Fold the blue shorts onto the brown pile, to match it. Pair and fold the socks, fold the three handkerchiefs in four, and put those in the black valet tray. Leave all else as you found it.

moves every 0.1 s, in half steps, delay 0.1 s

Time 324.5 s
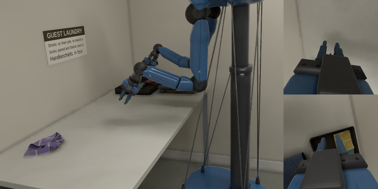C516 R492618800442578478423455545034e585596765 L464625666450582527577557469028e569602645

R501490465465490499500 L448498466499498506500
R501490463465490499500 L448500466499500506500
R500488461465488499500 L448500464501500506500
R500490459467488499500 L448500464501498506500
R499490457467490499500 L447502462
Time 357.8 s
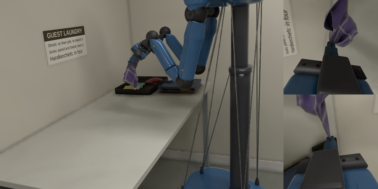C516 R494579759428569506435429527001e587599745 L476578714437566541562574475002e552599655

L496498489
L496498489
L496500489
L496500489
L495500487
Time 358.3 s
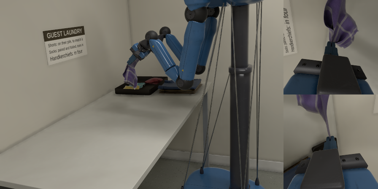C516 R494579759428569506435429527001e587599745 L475578712437566541562574475002e552599654

L495500487498498500500
L496498489
L496498489
L496500491
L498500492
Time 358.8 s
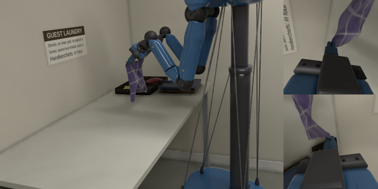C516 R494579759428569506435429527001e587599745 L473578708437566540562574475002e552600653

L499498496
hold
hold
hold
hold
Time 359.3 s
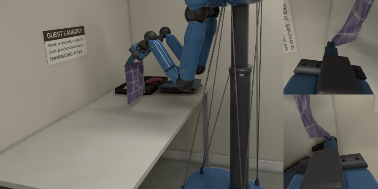C516 R494579759428569506435429527001e587599745 L473578707437566540562574475002e552600653

hold
hold
hold
hold
hold
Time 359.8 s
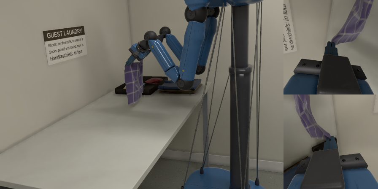C516 R494579759428569506435429527001e587599745 L473578707437566540562574475002e552600653

hold
hold
hold
hold
hold
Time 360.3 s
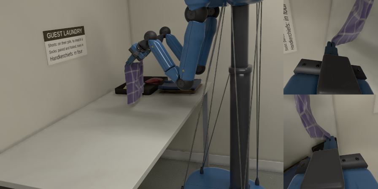C516 R494579759428569506435429527001e587599745 L473578707437566540562574475002e552600653

hold
hold
hold
R505502497 L505502497500500500490
R511506496500500498500 L509506494500500498500
R517510494501502496500 L514510491497500496500
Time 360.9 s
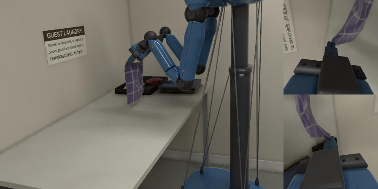C516 R494579759428569506435429527001e588599745 L473578707437566540562574475002e553600653

R521514492501502494500 L520514488
R525516491499500494500 L526518486497498496500
R527516490498502492500 L526518486497498495500
R527516490498502492500 L524516487495498495500
R523514493501500494500 L522514489
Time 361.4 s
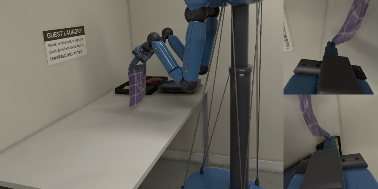C516 R500583757431572507432432527001e592600744 L478582704438569538564572474002e558601649

R517510494501500496500 L517512492497500496500
R511508496499502496500 L511508494
R506504499
hold
L500500500
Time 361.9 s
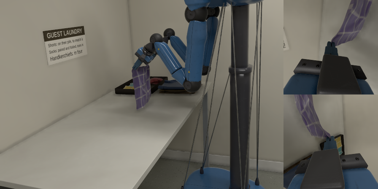C516 R504586755435576508429436529001e596601743 L483585702440572536567569473002e561601647

hold
hold
hold
R496508501 L496508501
R492516502 L493516504500498500500
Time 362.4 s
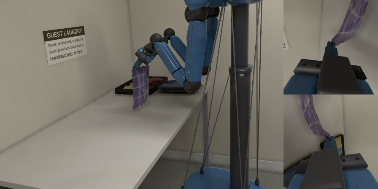C516 R504586755435576508429436529001e595601743 L483585702440572536567569473002e561601647

R485524505 L485524507
R478528511 L478528511
R468528515 L468528513500500498500
R462524516 L462524514499500496500
R460524514500500498500 L460524516497500496500
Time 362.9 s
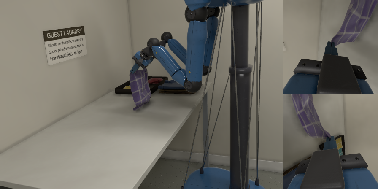C516 R499593758435576508429436529001e596601743 L478592704440572535567569473002e561601647

R459526517 L460526516497500496500
R460526516 L460526516
R464526516500500500500 L462528514500500498500
R466528515 L466530513499500496500
R466530513498500498500 L466530513
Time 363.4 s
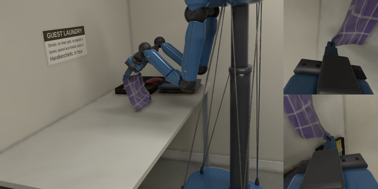C516 R488600762436577507428437529001e590600745 L466599708443575534569566472002e555600651

R464530514 L464530514500500498500
R464532516 L464530516
R466532515 L466530515500500498500
R466530513 L466532513497500496500
R468532513 L466532513
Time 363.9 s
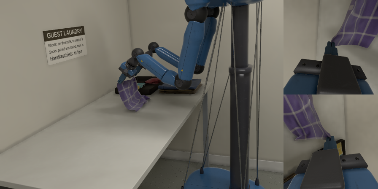C516 R478609766437577506427438530001e585599747 L457608712445576534571564472002e549599654

R468532513 L468532513500500498500
R468530513 L470530512500500498500
R472526512 L471526510
R479520508 L477520509500500498500
R487514507 L487514507
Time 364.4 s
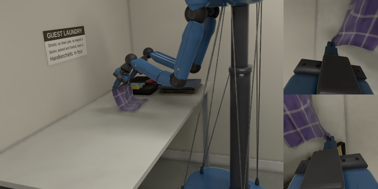C516 R469618770437577506427438530001e580597748 L447617716446578533573562471002e543597657

R495506503 L495506503
hold
hold
hold
hold
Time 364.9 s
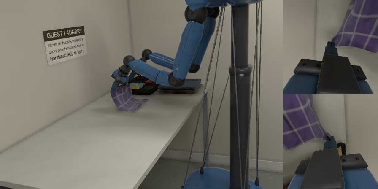C516 R467620770437577507427438530001e579597748 L445619717447578533573562471002e542596657

hold
R506492499 L506492499
R514482497502500498500 L513482495498498500500
R521472494 L523470493
R529464490502502498500 L529462492498498502500
R535458491 L535458491498498502500
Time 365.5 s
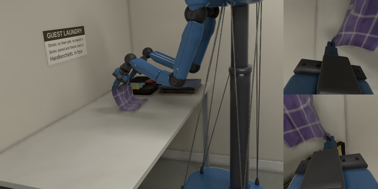C516 R470616770437578507427438529001e580597748 L448615716446578532573562471002e543597657

R537456490502502498500 L537458490
R536456488 L537456490498498502500
R536458488502502500500 L539458490
R539458490 L540458488
R540456488 L538456488500500500500
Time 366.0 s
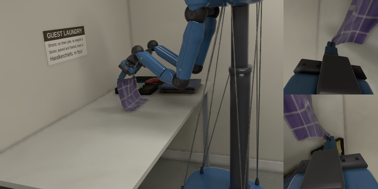C516 R480604767438578510427438530001e584598747 L458604713444577530572563471002e548598656

R540458488 L541458490
R540460488500500502500 L542460487500500502500
R542464487 L542464487
R544466485 L544468487
R548470484 L546470484
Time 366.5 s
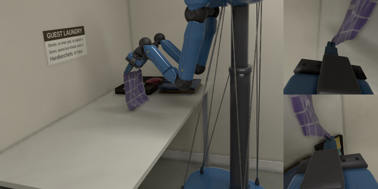C516 R491593764437577510428437530001e588599745 L470592710443576530571564472002e551599654

R548474484500498498500 L548474484
R546478484 L548478486
R544482485500500498500 L544480485
R534486489 L534486489
R523490491500500498500 L523492491
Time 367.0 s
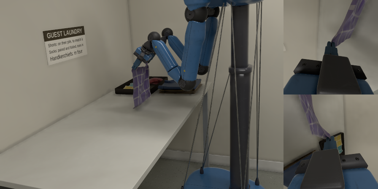C516 R504586759438578510427438529001e593600744 L483585706443576530571564472002e556600652

R511496496 L511496496
hold
R500500500
hold
hold
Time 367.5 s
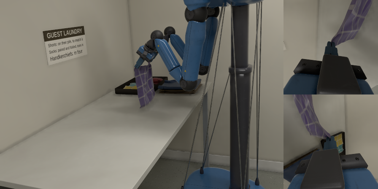C516 R507585758439578510427439529001e594601744 L486584705443577530571564472002e557600652

hold
hold
hold
hold
hold
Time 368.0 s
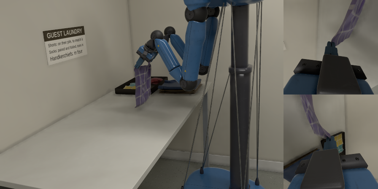C516 R508585758439578510427439529001e594601744 L486584705443577530571564472002e557600652

hold
hold
hold
hold
hold
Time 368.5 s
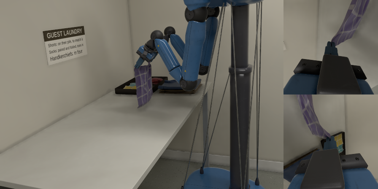C516 R508585758439578510427439529001e594601744 L486584705443577530571564472002e557600652

hold
hold
hold
hold
hold
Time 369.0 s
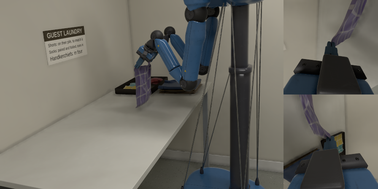C516 R508585758439578510427439529001e594601744 L486584705443577530571564472002e557600652

hold
hold
hold
hold
hold
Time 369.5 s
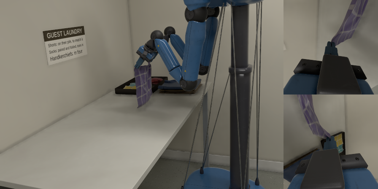C516 R508585758439578510427439529001e594601744 L486584705443577530571564472002e557600652

hold
hold
hold
hold
hold
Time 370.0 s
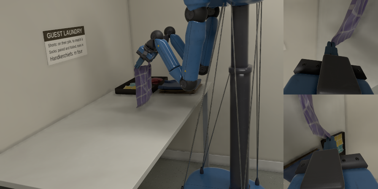C516 R508585758439578510427439529001e594601744 L486584705443577530571564472002e557600652

hold
hold
hold
hold
hold
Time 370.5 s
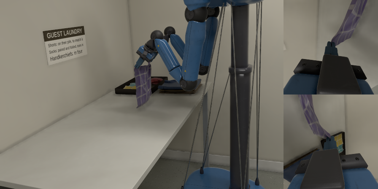C516 R508585758439578510427439529001e594601744 L486584705443577530571564472002e557600652

R493498504 L493498504
R483498508 L485498507
R474498512502500502500 L474498512
R466498513503500504500 L466498513
R464498516501500506500 L462498514
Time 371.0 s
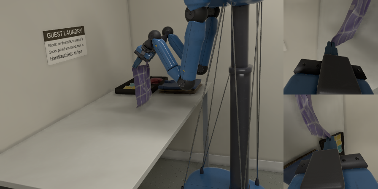C516 R503584760438578510427438529001e591600744 L482584706443577530571564472002e554600654

R464500516 L462500516
R470508512 L468510515500502500500
R479520508 L479520508
R504526497 L504526497500500498500
R526528488500500498500 L528528488
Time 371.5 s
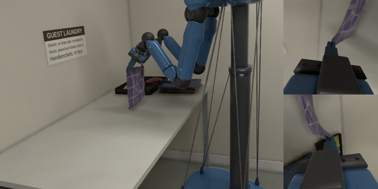C516 R495588763436576510428436529001e587599746 L474587710444577530572564471002e550599657

R538526484499500496500 L538526484499500496500
R540524484499500494500 L538522484497500495500
R538524486497500495500 L536522484497500495500
R534522487497500495500 L536524486497500495500
R534524487498500492500 L534526487496500493500
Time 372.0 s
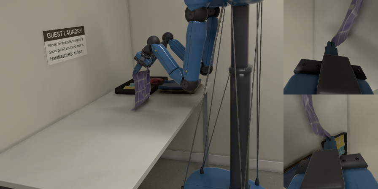C516 R505595759439579509426440530001e599601743 L484594706447580529574560470002e558601650

R534526487498500490500 L534524485496500493500
R534526487496500491500 L534526485496500491500
R532526485496500493500 L534528487496500491500
R532530485496500493500 L532530487498500490500
R532530487496500491500 L530530488498500490500
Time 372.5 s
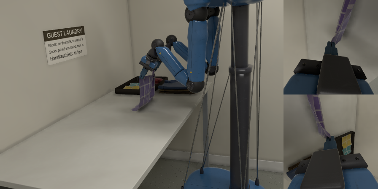C516 R514601756445583508422446531001e608602741 L492601702453584526578554468002e565602644

R530528488496500491500 L530528488496500491500
R530530488496500491500 L532528487496500491500
R532530487496500491500 L532530487496500491500
R532530487496500491500 L532530487496500491500
R530530488496500491500 L530530488496500491500
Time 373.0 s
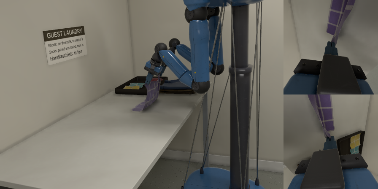C516 R523611752453588504417455533001e617601740 L502610698461589523583545467002e571602638

R530530488496500491500 L530530488496500491500
R528528488496500491500 L528528488496500491500
R524526489496500491500 L524526489496500493500
R519520492496500493500 L519520492496500493500
R515514495 L513514495
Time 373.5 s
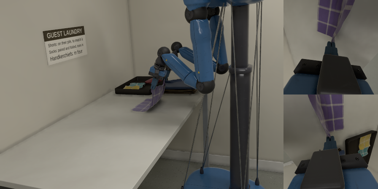C516 R531618749461592501414463535001e624600739 L509618695468593520586537465002e576601633

R508508498500500498500 L508508498
hold
hold
hold
hold
R493502504499500496500 L493502504499500496500
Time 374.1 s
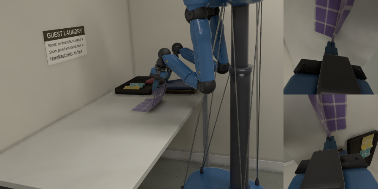C516 R532620748462593501413464535001e626600739 L511619695469593520587536465002e577601631

R485506507497500495500 L483508508498500492500
R476512513496500491500 L472514512496500489500
R469520517495500487500 L462518516493500487500
R463524518492500483500 L459522521493500485500
R461526518492500483500 L459524521494500483500
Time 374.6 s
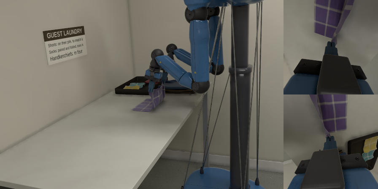C516 R526623751470595497411473536001e616601740 L504623698478596516589526464002e571602639

R463526520493500485500 L459528521495500485500
R465528519495500485500 L461530520495500485500
R465530517495500487500 L463530518493500487500
R465532517495500487500 L463532518493500487500
R467534517492500483500 L465536519494500483500
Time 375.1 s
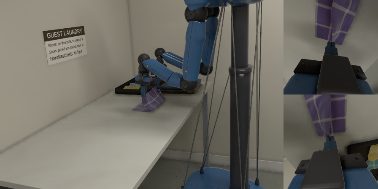C516 R516632757485598491408489537001e599601744 L493631703493599510592511463002e557601650

R467536517492500481500 L465538519494500481500
R469538519492500481500 L465538517492500481500
R471538518492500479500 L466538515492500481500
R473538516492500479500 L472538514492500479500
R474536512491500477500 L476536513491500477500
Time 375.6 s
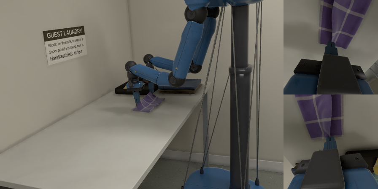C516 R508641761502599484407508537001e582598749 L484641708510599504592492463002e542596660

R478532511491500477500 L478534511489500478500
R481526508492500481500 L481530508492500479500
R489520504495500485500 L487520507495500485500
R493512504496500489500 L493512504496500491500
R498504502 L498506500497500495500
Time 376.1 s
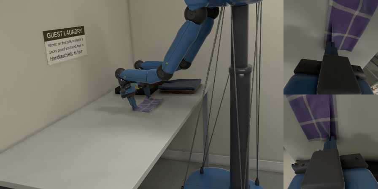C516 R502650764521595476411529535001e566590754 L478650711530595496589471464002e527587669

hold
R502500500
hold
hold
R496498501 L498498500
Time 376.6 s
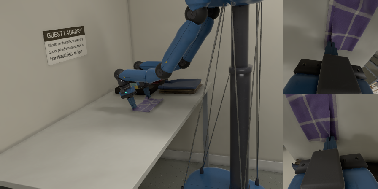C516 R502651764523594475412531535001e564589755 L478651711532595495588469464002e525586670

R495498503 L496496501500500502500
R495498505 L494496501
R495498505 L496498501
R496498503
hold
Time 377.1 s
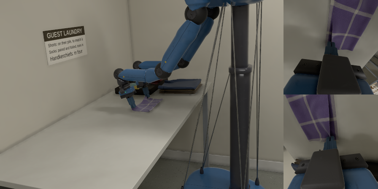C516 R500651765523594475412531535001e563588756 L477650711531595495588469464002e525585670

hold
hold
R500498500502500498515 L500498500500500500515
R500496500502500498522 L500496500500500500522
R500494500500500500500 L500494500
R500494498
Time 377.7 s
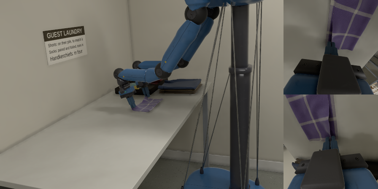C516 R500650765524594476412531535006e562588756 L477650711531595495588469464002e525585670

L502496500
R498496500 L498496500
R485496507501502504500 L485498505500500502500
R470498512504502507500 L471498510501500506500
R464498516506500511500 L466496511505500513500
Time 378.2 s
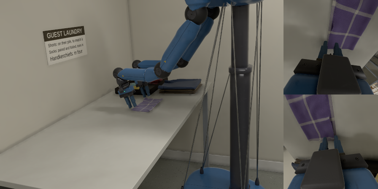C516 R498649766522595476412529536023e561588756 L474649712530595495589470464024e524585671

R466490515508500519504 L465490509508500521500
R476474513510500529500 L469474498512500526500
R488458509513498532506 L475458487513500532504
R499456506512494526500 L482454473513500534500
R505460505506488519503 L486456462515500534503
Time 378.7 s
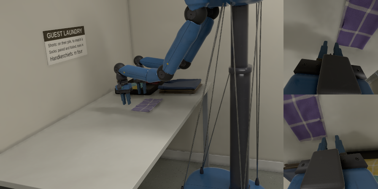C516 R491643769500599485407506537029e566590755 L466643711507600505593496463024e528588667

R509466504505484515500 L486460450515500532500
R513468503505484513500 L484460440513500532500
R516472501503484514500 L486460431510500531500
R520474500502484512503 L489462429510500527500
R520480498504488507500 L494470440508500521500
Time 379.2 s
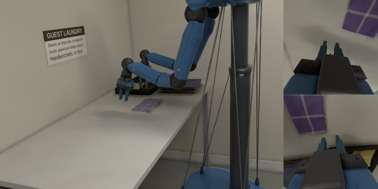C516 R494634770488599489403490523035e574595753 L462631695477596517589528464027e543597654

R516486499501492506500 L497478456507500515504
L497490476504500507500
hold
R500500500
L500500502498500500497
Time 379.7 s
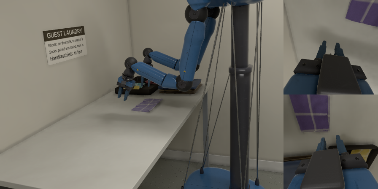C516 R497631770485598489402487518035e578596752 L461627687468592521586537465031e550600648

hold
hold
hold
hold
hold
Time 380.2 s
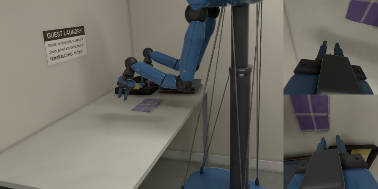C516 R497631770485598489402487518035e578596752 L461627688468593520586537465028e550600648

hold
R499500496502506500504
R500500492502514500500
R503500483500522498500
R502500479499528496500
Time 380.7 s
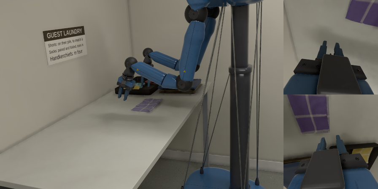C516 R497631769484598491404487525035e579596751 L461627688468593520586537465028e550600648

R501502477501534496500
R503504475501536496500
R503504473499536496500
R503504473499536496503
R503504473501538496500
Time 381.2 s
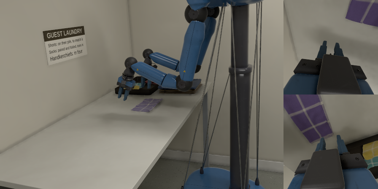C516 R498632762486599495417491555042e580597748 L461627688468593520586537465028e550600648

R501504473501538496500
R500506471499536496500
R502508471499536496504
R503508473499538496500
R501506473499538496500
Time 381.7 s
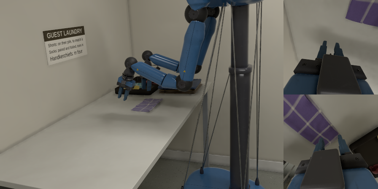C516 R498634754489599500442493581046e581597745 L461627688468593520586537465028e550600648

R500506471501536496500
R502508469501536494500
R501510467499536496500
R501510465497536496503
R503512463495538497500
